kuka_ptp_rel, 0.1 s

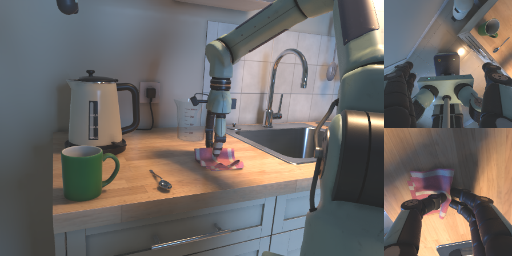R joints -90 -23 -125 99 -60 71 23, 381 -654 34, 0 0 -100, 44 -90 0, 4, tips 0 -14 175, 15 13 177, -15 12 177. L joints -47 25 -1 73 -53 118 96, 448 -42 356, 0 0 -100, 0 -100 0, 152, tips 0 92 177, 15 -91 178, -15 -91 178. Torso joints 485. Camera 160 179 290, 33 -92 -23, -93 -35 6

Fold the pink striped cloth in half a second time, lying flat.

R: PTP_REL {A1 -0.11, A2 -0.15, A3 -0.05, A4 -0.58, A5 -0.11, A6 0.47, A7 -0.44}
R: GRIP(41.4)
R: SET_thumb({thumb_x 0.0, thumb_y -1.1, thumb_z 0.3})
